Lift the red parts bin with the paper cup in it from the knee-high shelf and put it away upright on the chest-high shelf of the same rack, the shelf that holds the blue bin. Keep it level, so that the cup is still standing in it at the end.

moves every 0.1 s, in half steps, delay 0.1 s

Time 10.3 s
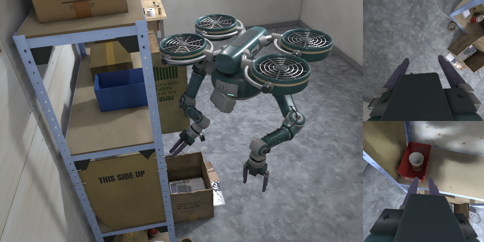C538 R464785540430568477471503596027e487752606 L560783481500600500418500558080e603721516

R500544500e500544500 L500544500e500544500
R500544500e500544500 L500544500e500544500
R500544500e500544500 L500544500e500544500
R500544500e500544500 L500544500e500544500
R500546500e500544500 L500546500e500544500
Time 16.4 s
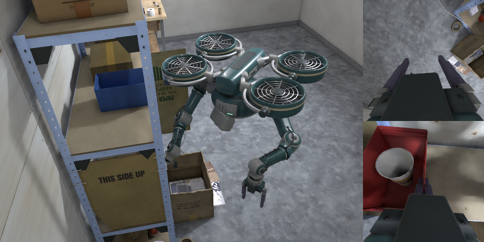C538 R425819534428568487484502599003e481768594 L560809481500600500418500558080e604749515

R500498498
hold
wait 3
R498498496
hold
hold
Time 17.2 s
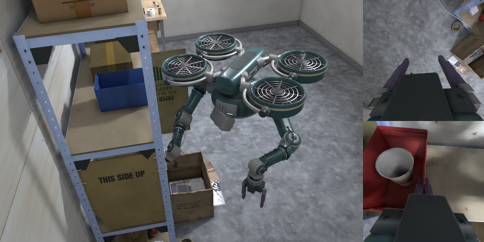C538 R425819534428568487484502599003e481768595 L560809481500600500418500558080e604749515

hold
hold
R504498502
R513498507496496502500
R530498515496490502500
R545500524498486502500e483530556
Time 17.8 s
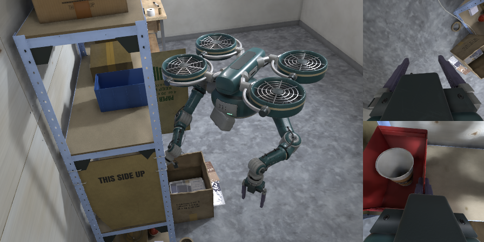C538 R426819534428568486484503599003e481770596 L560809481500600500418500558080e604749515

R557500533500484500500
R568500538500480500500
R572500541500476500500
R574502541500476502500
R574502541498478502500
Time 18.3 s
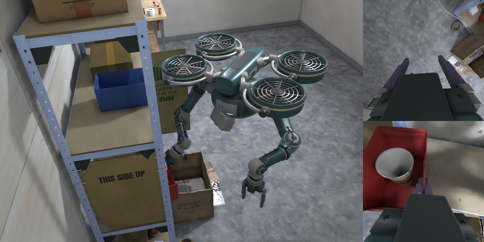C538 R442819542431568473466503594003e478777614 L560809481500600500418500558080e604749515

R576500539498476500500
R574500539500476500500
R574502539500476502500e499502548
R574502537498476502500e499500546
R574500537498476500500e503500546
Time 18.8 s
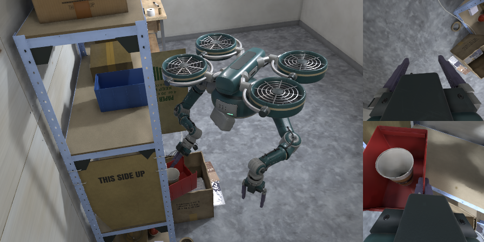C538 R461820553438567459447503584003e478780629 L560809482500600500418500558080e604749515

R574500537500476500500
R572502537500476500500
R565502532498480500500
R553500527498484500500
R536500517500490500500
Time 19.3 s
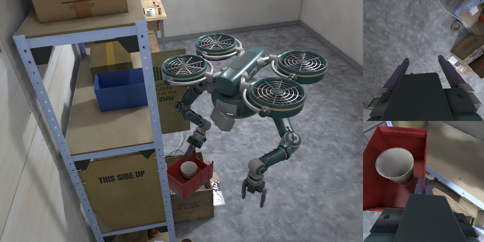C538 R480820563448567447430502571003e479780640 L560809481500600500418500558080e604749515

R523500510500492498500
hold
hold
hold
hold
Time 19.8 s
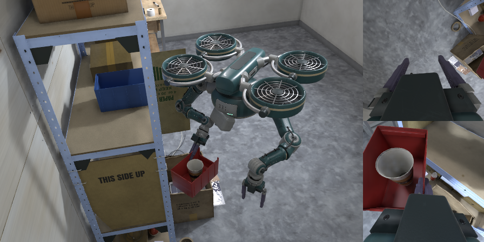C538 R486820566452568444425502567003e480780643 L560809481500600500418500558080e604749515

R500496498
R500492500e498492498 L500494500e500494500
R500484500e498484498 L500486500e500486500
R500478500e500476500 L498480498e500478500
R500472498e500472502 L498474498e498472500
R500466498e500466502 L500468500e500466500
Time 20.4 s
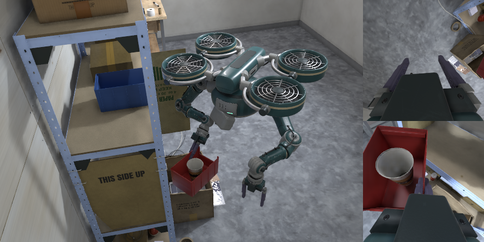C538 R486818566452568444426502567003e480778642 L560807481500600500418500558080e604747515

R500460500e500462502 L500462500e500462500
R500452500e500458502 L500454500e500458500
R500446500e500458500 L500450500e500456500
R500448498e500458500 L500452500e500456500
R500452498e500458500 L500456500e500458500
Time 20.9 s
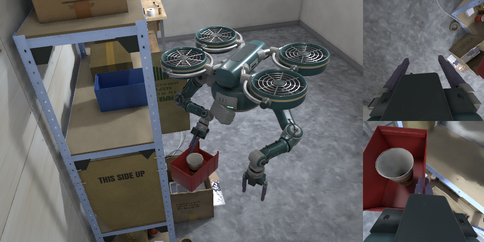C538 R486807566452568444426502567003e480768642 L560796481500600500418500558080e604737515

R500458500e500458502 L500458500e500460500
R500458500e500458502 L500460500e500460500
R500458500e500458502 L500458500e500458500
R500460498e500458502 L500462498e500460500
R500458498e500458502 L500460498e498460500
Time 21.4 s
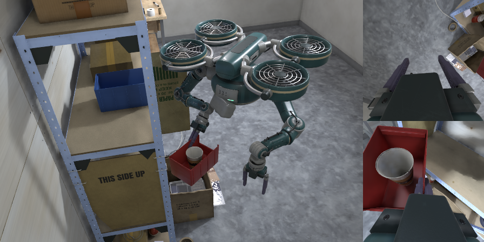C538 R486796566452568444426502567003e480757642 L560785482500600500418500558080e604726515

R500458500e500458502 L498460500e500460500
R500458500e500458502 L498460500e500460500
R500456500e500458502 L500458500e500458500
R500454498e500458500 L500458500e500458500
R500456498e500458500 L500458500e500458500
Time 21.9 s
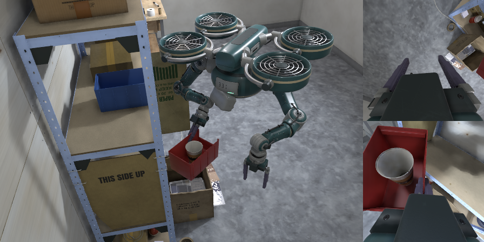C538 R486786566452568444426502567003e480746642 L560776481500600500418500558080e604715515

R500458500e500458502 L500460500e500460500
R500458500e500458502 L500458500e500458500
R500458500e500458502 L500460500e500460500
R500456498e500458502 L500458498e500460500
R500456498e500458502 L500458500e500458500
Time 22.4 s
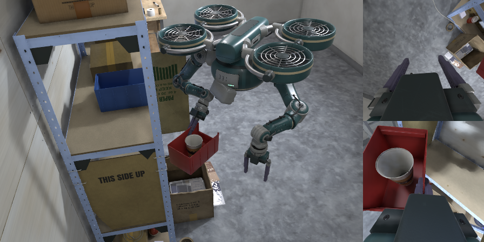C538 R486774566452568444426502567003e480736642 L560764481500600500418500558080e604704515

R500456500e500458502 L500460500e500458500
R500458500e500458502 L500460500e500460500
R500458500e500458502 L500460500e498460500
R500456500e500458502 L498458500e500458500
R500458500e500460502 L498460500e500460500
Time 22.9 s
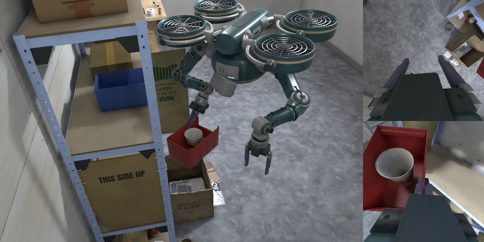C538 R486764566452568444426502567003e480725642 L560753481500600500418500558080e604694515

R500460500e500460502 L500462498e500462500
R500462498e500460502 L500462498e500462500
R500460498e500460500 L500462500e500460500
R500458498e500460502 L500462500e500460500
R500456500e500460502 L500458500e500460500
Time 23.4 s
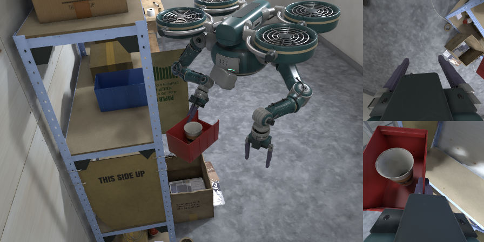C538 R486755566452568444426502567003e480715642 L560744481500600500418500558080e604683515

R500458500e500460502 L500460500e500460500
R500460500e500460502 L500462500e500462500
R500460500e500460502 L500462500e500462500
R500458500e500460500 L500460500e498460500
R500458498e500460500 L500460500e500460500
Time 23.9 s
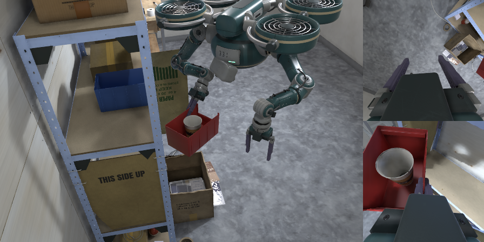C538 R486744566452568444426502567003e480705642 L560734481500600500418500558080e604673515

R500460498e500460502 L500460500e500462500
R500458500e500460502 L500460500e498460500
R500460500e500460502 L498464500e498462500
R500460500e500460502 L498462498e498462500
R500460498e502460502 L500460498e500462500
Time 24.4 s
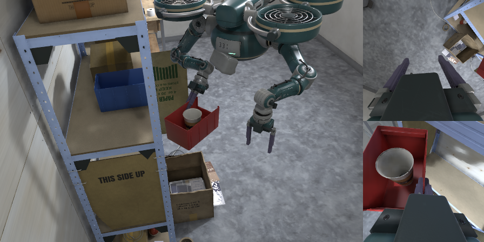C538 R486733566452568444426502567003e480694642 L560722481500600500418500558080e604663515

R500458498e500460502 L500460500e500460500
R500458500e500458502 L500462500e500460500
R500464500e500458502 L500466500e500462500
R500472500e502460502 L500472500e500466502
R500478500e502472502 L500480500e500474502
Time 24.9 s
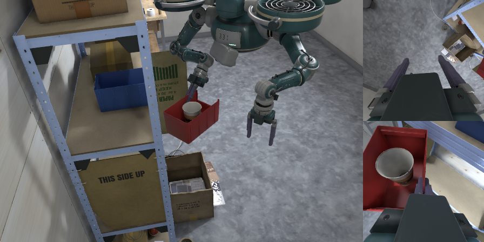C538 R486723566452568444426502567003e480684642 L560712481500600500418500558080e604653515

R500484500e500484502 L500488500e500486500
Re500494500
hold
hold
R500494498 L498494498
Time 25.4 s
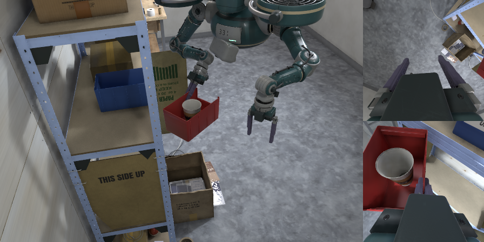C538 R486721566452568444426502567003e480680643 L560710481500600500418500558080e604649515

R500484498e500488502 L498486498e500486500
R500472500e500472502 L500474500e500474500
R500460500e500460502 L500462500e500462500
R500450500e500458500 L500452500e500456500
R500446498e500458500 L500450500e500456500
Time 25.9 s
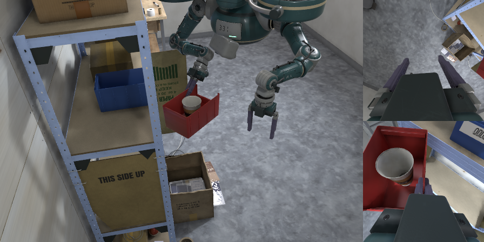C538 R486714566452568444426502567003e480675642 L560703481500600500418500558080e604645515

R500448498e500458500 L500450500e502456500
R500456500e500458502 L500458500e500458500
R500458500e500460502 L500460500e500460500
R500460500e500460502 L500462500e500462500
R500458500e500460500 L500460500e500460500
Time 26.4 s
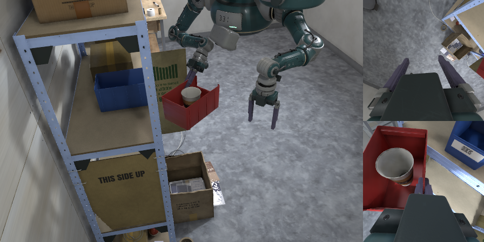C538 R486702566452568444426502567003e480665642 L560692481500600500418500558080e604633515

R500462500e500460502 L500462500e500462500
R500460500e502460502 L500462500e500462500
R500458498e502460502 L500460500e500460500
R502458498e500458500 L500460500e500460500
R502458500e500458500 L500460500e500460500
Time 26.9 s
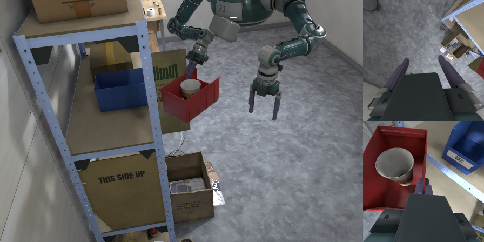C538 R486693566452568444426502567003e480655642 L560682481500600500418500558080e604623515

R500460500e500458502 L500464500e498460500
R500468500e502458504 L500472500e498462500
R500482500e502472504 L500484500
R500494500
hold
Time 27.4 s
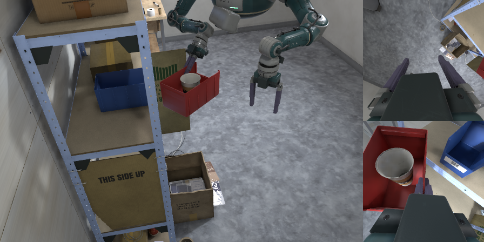C538 R486685566452568444426502567003e480645643 L560675481500600500418500558080e604614515

hold
hold
hold
R493496495496504498500
R485496489496508498500
R470498479498512500500
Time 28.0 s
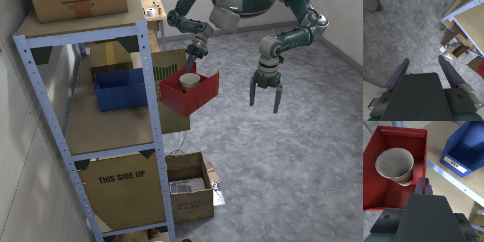C538 R485685565451568445427503568003e480645642 L560675482500600500418500558080e604614515

R457498470498518500500
R442496458496524500500
R435496452496526500500
R431496449498526500500
R429498449498526500500e498498438
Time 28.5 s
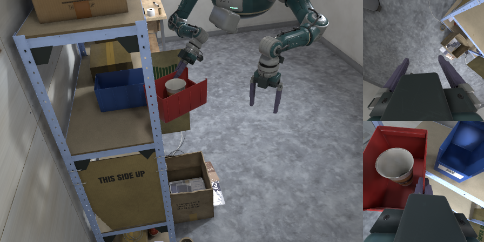C538 R472686556442568455441502581003e481647633 L560675481500600500418500558080e604614515

R426498447496526500500
R427498449496524500500
R427498451496522500500
R423498453496520500500
R421498457496520500500
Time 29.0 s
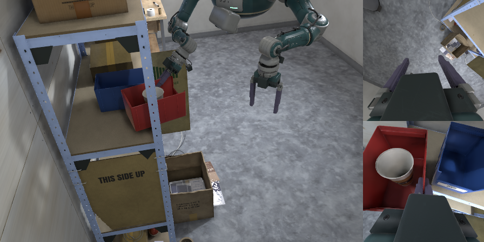C538 R452686542433568470461502592003e482646616 L560675482500600500418500558080e604614515

R418498460496518500500
R416498466496518502500
R415498472496516502500
R424504481498514502500
R437508488498510502500
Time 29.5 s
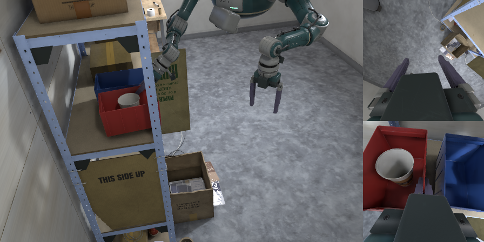C538 R431687534429568482478503597003e482639601 L560675481500600500418500558080e604614515

R459512492496506502500
R478512496
R492512499498500500500
R496510498
hold
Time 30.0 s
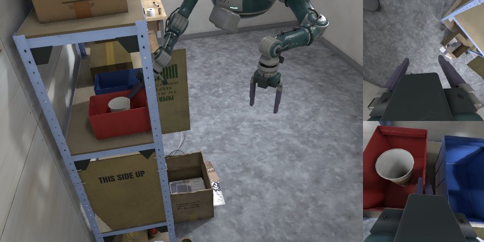C538 R424691533429568485482503598003e483633593 L560675482500600500418500558080e604614515

R500500498
R500498500498500502500
hold
R498498498
hold
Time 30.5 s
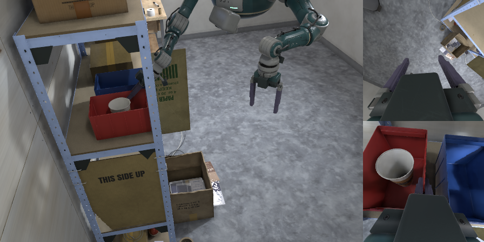C538 R424691533428568485482503598003e483633592 L560674482500600500418500558080e604614515

hold
R500498498
R500500498
R500504498498500502500
R500508498
R500498500
hold
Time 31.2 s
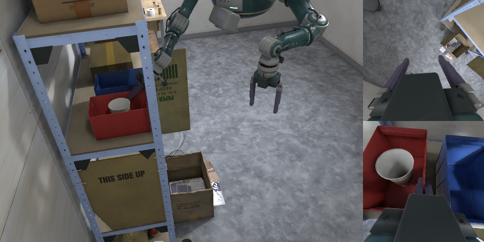C538 R424691532428568484481503598003e484632591 L560674481500600500418500558080e604614515

hold
hold
hold
hold
R498500498500500500516
hold
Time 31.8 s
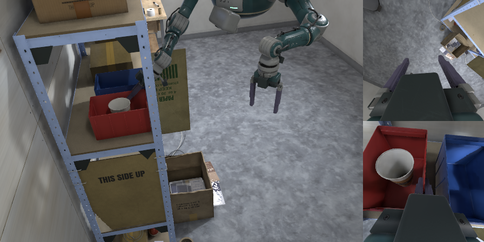C538 R424691533428568485482503598003e484633592 L560674482500600500418500558080e604614515

R500500498
hold
hold
hold
R500500502
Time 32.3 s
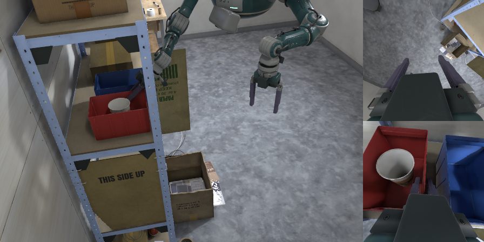C538 R424691532428568485482503598019e484632591 L560674481500600500418500558080e604614515

R506494501
R514486503
R529472505
R543462510
R557454510
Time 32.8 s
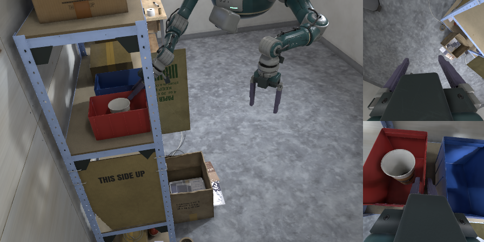C538 R428687533428568484482503598019e483635595 L560674481500600500418500558080e604614515

R565450512
R578458512
R590468515500498500500
R598478516500496500500
R596484517
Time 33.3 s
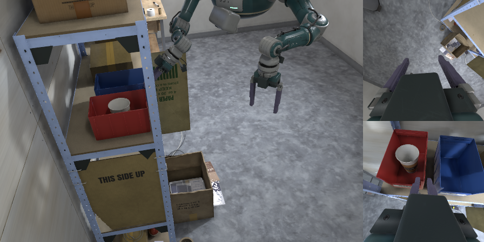C538 R445677536428568483480503598019e484641601 L560674481500600500418500558080e604614515

R588488513502498500500
R573492509502498500500e522508496
R551494507
R531498505
R514500503500500500500
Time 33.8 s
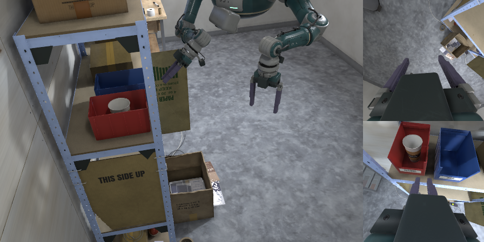C538 R466674540429568482478503598019e491645602 L560674481500600500418500558080e604614515

hold
hold
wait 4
R502500500
hold
hold
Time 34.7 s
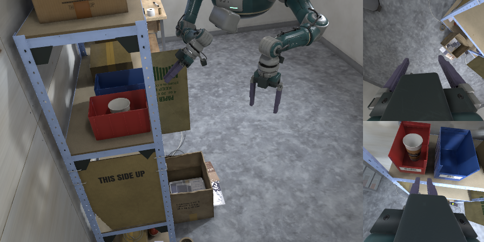C538 R467674540429568482478503597019e491645602 L560674481500600500418500558080e604614515

hold
hold
hold
hold
hold
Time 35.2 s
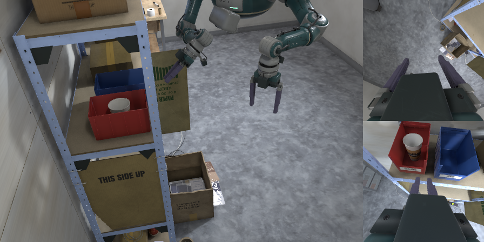C538 R467674540429568482478503597019e492645602 L560674481500600500418500558080e604614515

hold
hold
